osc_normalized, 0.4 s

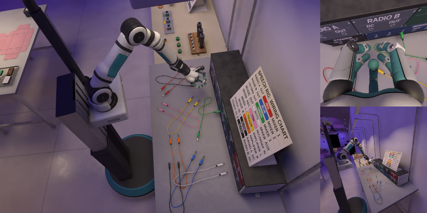R 670 105 1027, 61 -19 -76, -77 -33 -54, 26, tips 0 -25 147, 24 -8 147, 11 15 147, 12 -17 93, -17 -5 147. Base. Camera 329 -766 2225, 2 54 -84, 96 -23 -13

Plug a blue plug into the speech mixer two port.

[-0.182, -0.449, -0.020, 0.205, -0.036, -0.725, 0.67, 0.000, 0.000, 0.000, 0.000, 0.000, 0.000, 0.000, 0.000, 0.000, 0.000, 0.000, 0.000, 0.000, 0.000, 0.000, 0.000, 0.000, 0.000]
